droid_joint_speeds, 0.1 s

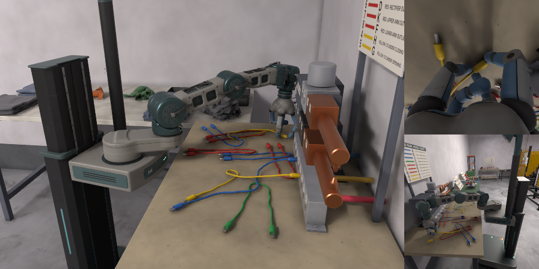R joints -31 -16 70 26 -14 90 149, 543 474 22, -7 -8 -99, 4 -100 8, 5, tips 0 -11 158, 50 0 157, 0 13 157, 23 0 98. Torso joints 556. Base. Camera 758 -962 601, -35 86 -38, 93 36 -2

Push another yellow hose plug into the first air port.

[0.10, -0.15, -0.06, 0.12, -0.05, -0.16, 0.10, 0.99, 0.000, 0.000, 0.000, 0.000, 0.000, 0.000, 0.000, 0.000, 0.000, 0.000, 0.000, 0.000, 0.000, 0.000, 0.000, 0.00]
